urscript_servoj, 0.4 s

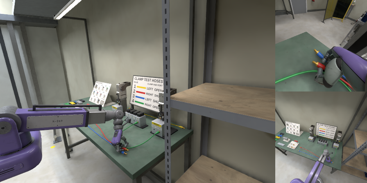R joints 0 76 89 -28 -93 165, 579 -112 1, 34 -25 -91, -88 -44 -20, 5, tips 18 30 104, 18 64 104, 6 36 86, -9 31 78, -19 32 70. Torso joints 683. Base. Camera 223 -861 586, 53 82 -24, 83 -55 -6
servoj([0.0012, 1.3351, 0.089, -0.4856, -1.6230, 2.8857])
rq_move(242)
set_thumb([0.018, 0.030, 0.104])
set_index([0.018, 0.064, 0.104])
set_middle([0.006, 0.036, 0.086])
set_ring([-0.009, 0.031, 0.078])
set_little([-0.019, 0.032, 0.070])
set_torso([0.683])
set_base([0.000, 0.000, 0.0000])

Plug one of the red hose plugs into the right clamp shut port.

servoj([0.0125, 1.3345, 0.087, -0.4707, -1.6381, 2.9266])
rq_move(237)
set_index([0.017, 0.067, 0.106])
set_middle([0.006, 0.036, 0.087])
set_little([-0.018, 0.032, 0.071])
